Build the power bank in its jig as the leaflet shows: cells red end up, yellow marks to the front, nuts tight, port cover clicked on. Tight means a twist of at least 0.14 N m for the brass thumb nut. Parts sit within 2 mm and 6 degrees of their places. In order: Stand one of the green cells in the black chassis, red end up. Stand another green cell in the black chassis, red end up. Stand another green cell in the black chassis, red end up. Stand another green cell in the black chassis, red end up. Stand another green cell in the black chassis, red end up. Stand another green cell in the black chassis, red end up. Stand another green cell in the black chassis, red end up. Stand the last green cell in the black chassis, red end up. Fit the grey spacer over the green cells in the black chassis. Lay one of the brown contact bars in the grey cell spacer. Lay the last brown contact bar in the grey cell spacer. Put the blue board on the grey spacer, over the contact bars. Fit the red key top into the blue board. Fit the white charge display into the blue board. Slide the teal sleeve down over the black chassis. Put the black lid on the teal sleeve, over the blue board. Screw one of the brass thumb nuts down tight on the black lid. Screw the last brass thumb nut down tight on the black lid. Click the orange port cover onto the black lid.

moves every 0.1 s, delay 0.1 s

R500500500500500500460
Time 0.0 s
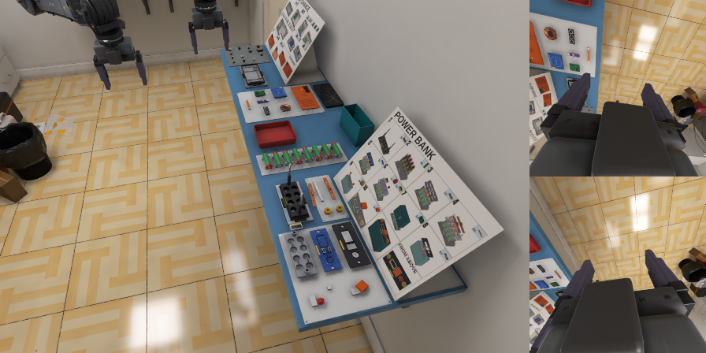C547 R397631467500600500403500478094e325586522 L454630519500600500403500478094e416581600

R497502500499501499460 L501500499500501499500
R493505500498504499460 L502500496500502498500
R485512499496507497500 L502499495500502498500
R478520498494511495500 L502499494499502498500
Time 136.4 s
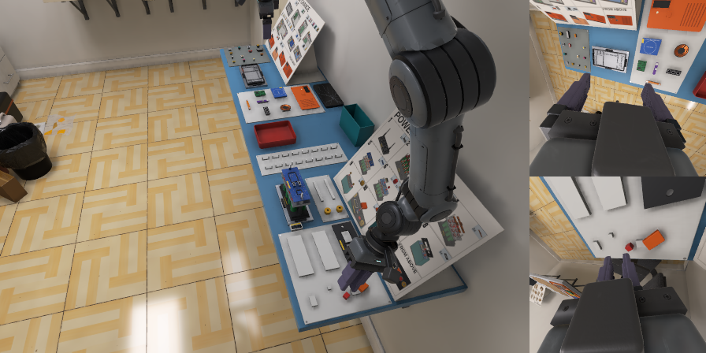C547 R548685335463589472593537495020e553553340 L500629562500593536512535407094e411576525

R506502503483526493500
R506503502482527493500
R505504502483526492500
R504505501483525492500
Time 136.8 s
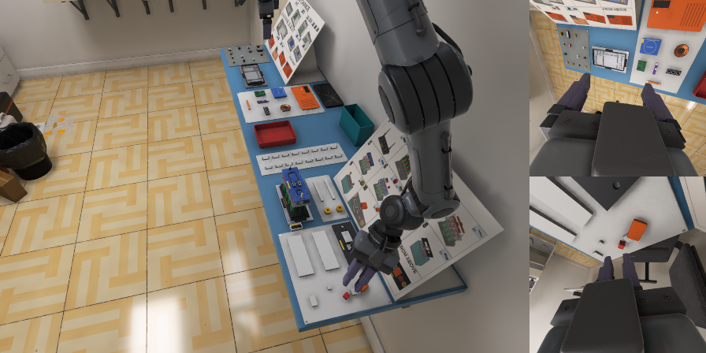C547 R551687336461585465585519451020e551560345 L500629562500593536512535407094e411576525

R501506500485522494500
R500507501489518495500
R499507498492512496500
R499506497495506498500
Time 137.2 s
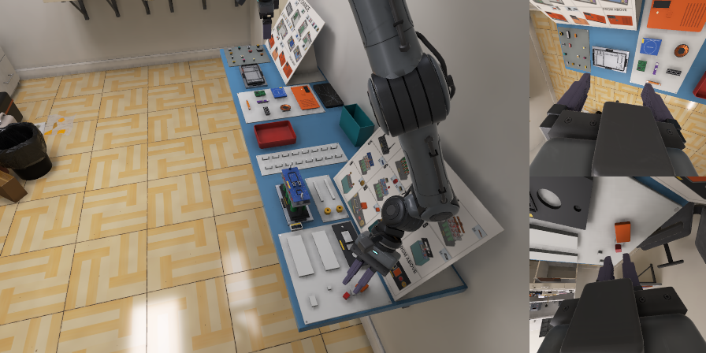C547 R551689336457581461569501427020e550566351 L500629562500593536512535407094e411576525

R499503499
hold
hold
hold
hold
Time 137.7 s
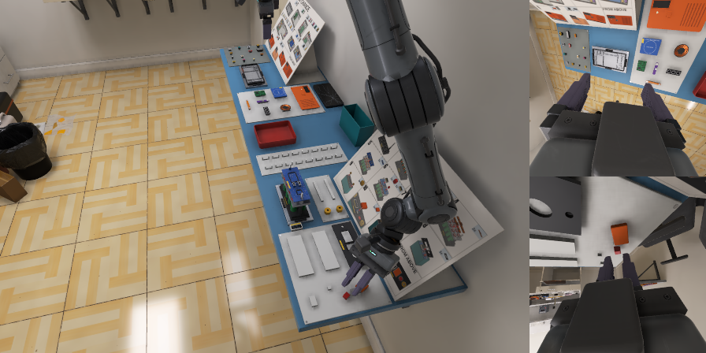C547 R551690335457581460567500426020e550567352 L500629562500593536512535407094e411576525

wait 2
R500501500502501497500
R500501500505501494500
R499500498509501490500
R501500499513501486500
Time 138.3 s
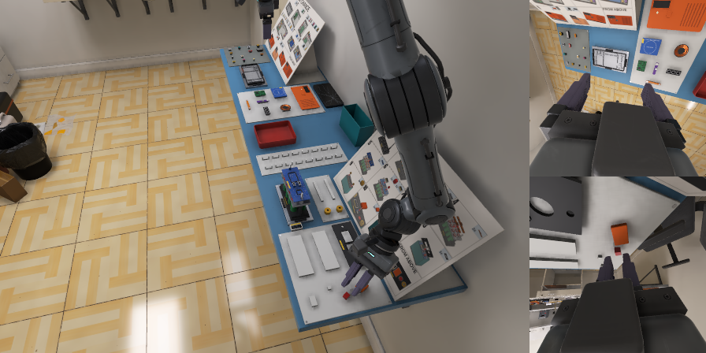C547 R551691335464587467566500425020e547562345 L500629562500593536512535407094e411576525

R501500499516501482500
R501500501518501480500
R501500501517501481500e485474477
R502500501514501484500
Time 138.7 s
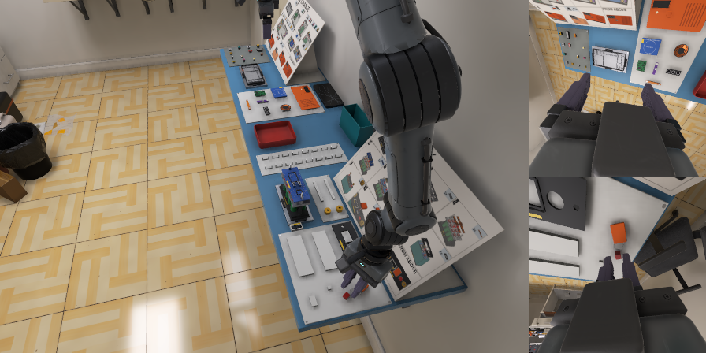C547 R551691335489599490565500424020e540549332 L500629562500593536512535407094e411576525

R502500501509501489500
R500500501506501494500
R500500501503500497500
hold
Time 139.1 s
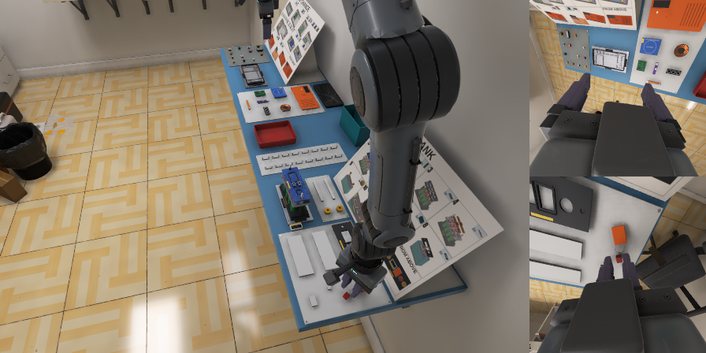C547 R552690336499600500565500424020e537547330 L500629562500593536512535407094e411576525

R500501500500500499500
hold
hold
hold
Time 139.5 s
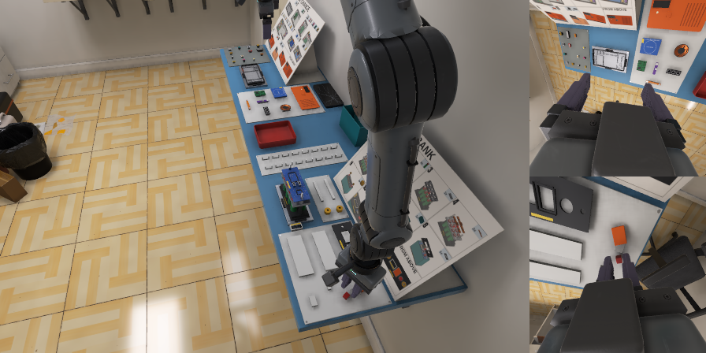C547 R552691336500600500565500424020e536547330 L500629562500593536512535407094e411576525

hold
R500507500
R500513500
R499513501500500501500
R499509500
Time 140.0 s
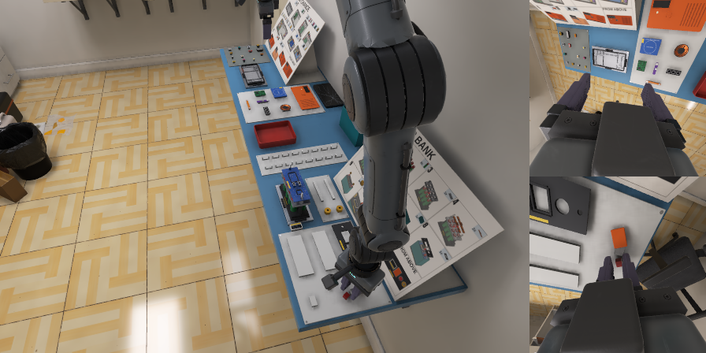C547 R552695336500600500565500424020e535551333 L500629562500593536512535407094e411576525

R500505499
hold
hold
R501500500500501500480
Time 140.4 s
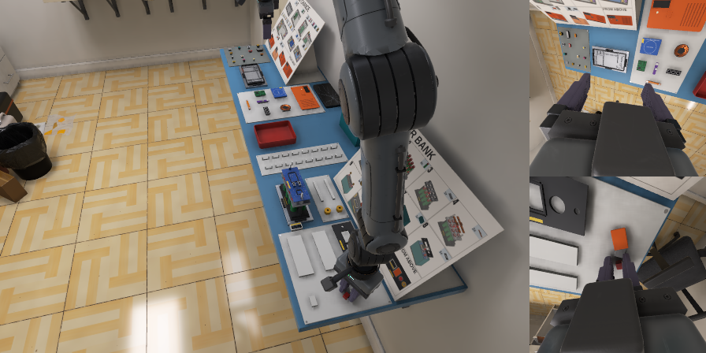C547 R551696335499600500564500424020e535553334 L500629562500593536512535407094e411576525

hold
hold
hold
hold
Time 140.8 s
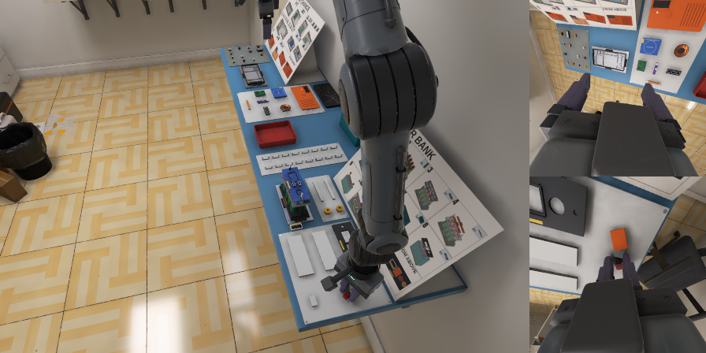C547 R551696335499600500564500423011e535553334 L500629562500593536512535407094e411576525

hold
hold
hold
R500495500
R500490500
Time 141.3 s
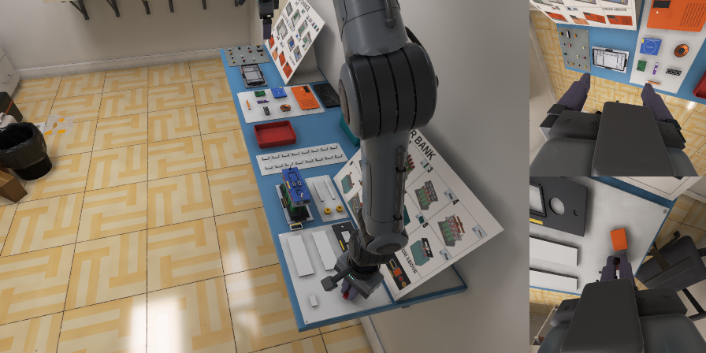C547 R551696336499600500564500423011e535552333 L500629562500593536512535407094e411576525

R497483498
R493479498
R493481498
R495487499
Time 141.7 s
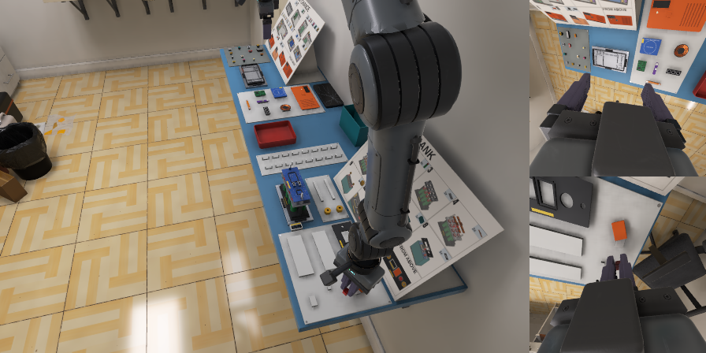C547 R549687335499600500564500423011e537543328 L500629562500593536512535407094e411576525

R497493500
hold
hold
hold
hold
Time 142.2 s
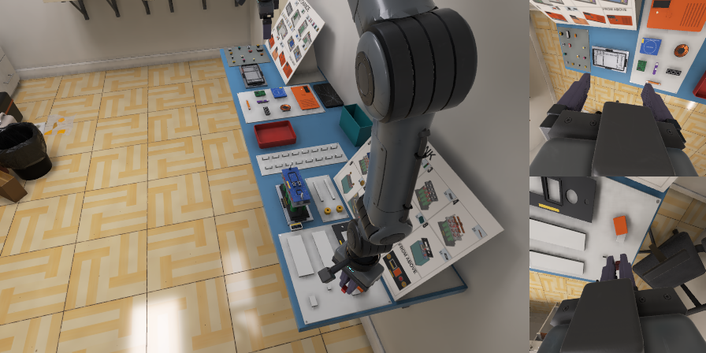C547 R549686335499600500564500423011e537541327 L500629562500593536512535407094e411576525

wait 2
B499502496
B495508486
B490517471
B486525456
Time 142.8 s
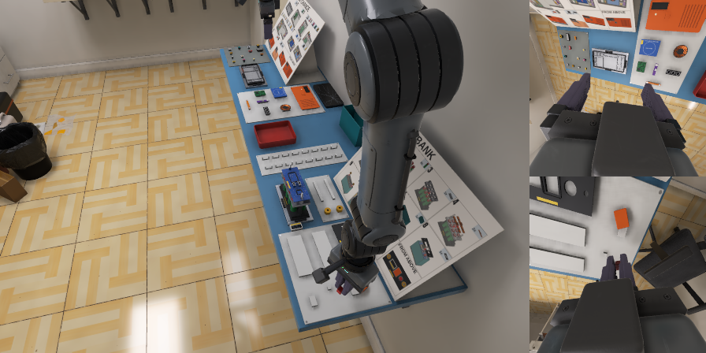C547 R537686333499600500559501419011e528541327 L502629563503593536507535407094e411576530

B483532444
B480537436
B478540432
B478541430
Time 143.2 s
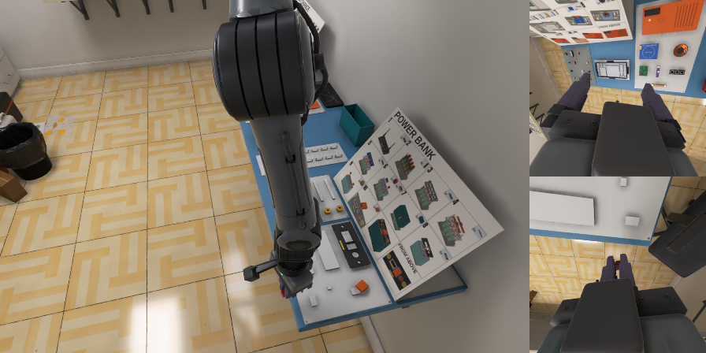C547 R502686333499600500544501410011e489541328 L507629565508593535491535407094e412576550

B480539433
B482535439
B484530449
B488523461
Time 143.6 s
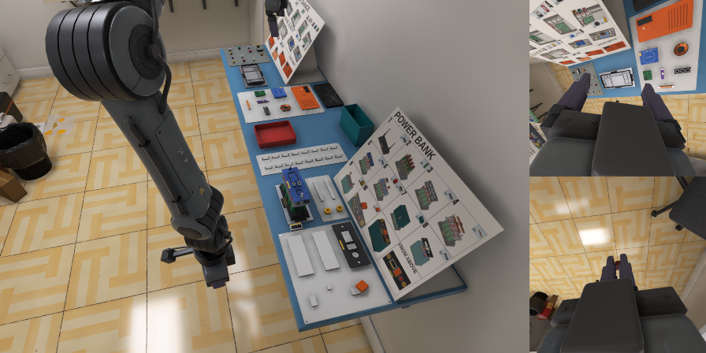C547 R464686340499600500527501404011e451541338 L513629567515593533473536410094e417576570

B492514475
B497505490
hold
hold
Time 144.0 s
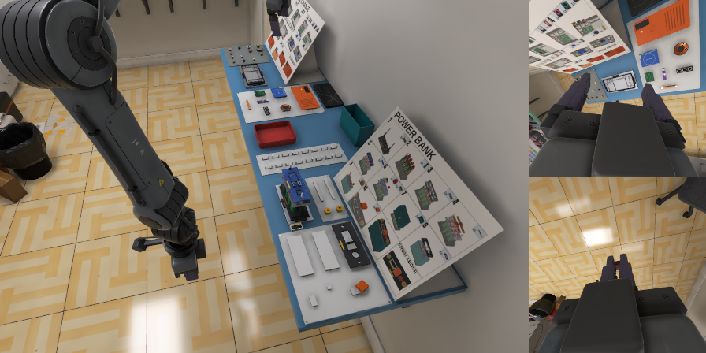C547 R456686342500600500522500403011e442541341 L515629567516593532469535412094e419576574

hold
hold
hold
R506498506501500496500
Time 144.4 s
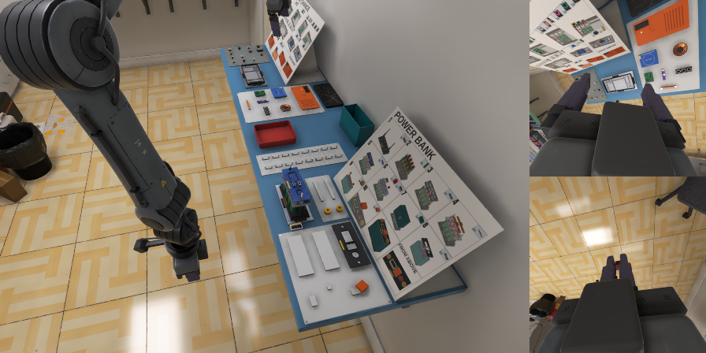C547 R456686342500600501522500403011e442541341 L515629567516593532469535412094e419576574

R513497513502500491500
R523495522504500484500
R532492531505500477500
R539489539506500472500
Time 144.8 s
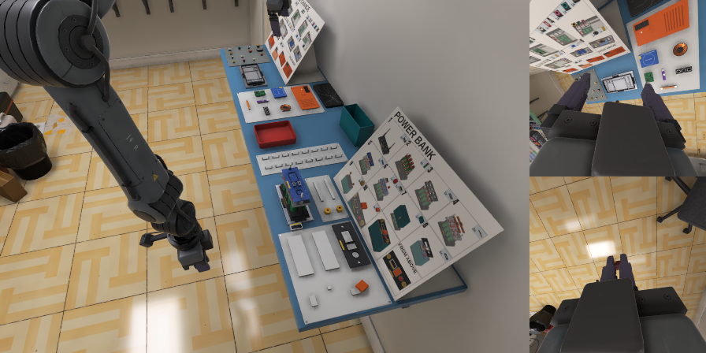C547 R466683352522597506522501403011e437541342 L515629567516593532469535412094e419576574

R543486543507500469500
R545485544507500468500
R545484544507500467500
R544483544507501467500
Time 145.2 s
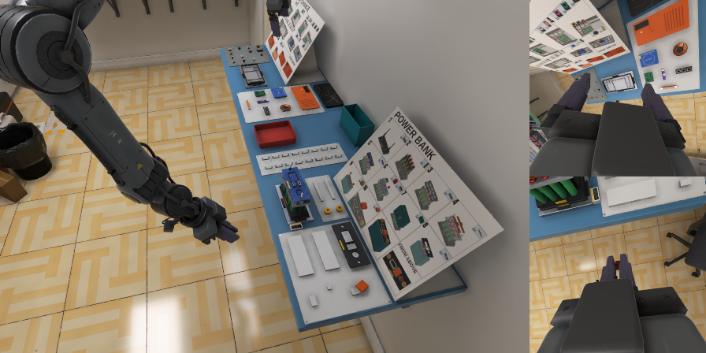C547 R485677370564576515523501403011e427550352 L515629567516593532469535412094e419576574

R542483544507501467500
R542483543507500468500
R542483541507500469500
R540486534507500471500
